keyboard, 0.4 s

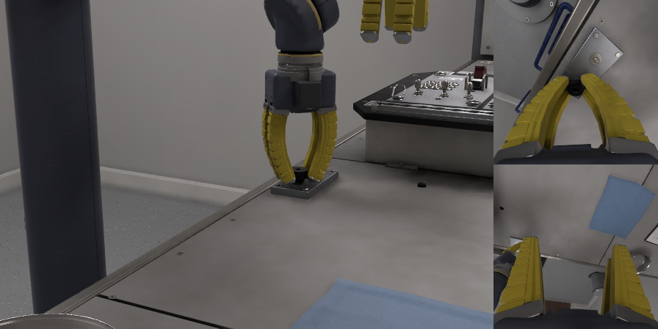R 152 73 735, 0 100 0, -33 0 -94, 110. L 74 301 999, 0 100 -3, 97 1 23, 20. Camera 1103, 0 27 96, 100 0 0

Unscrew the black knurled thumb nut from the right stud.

L> e5 x2
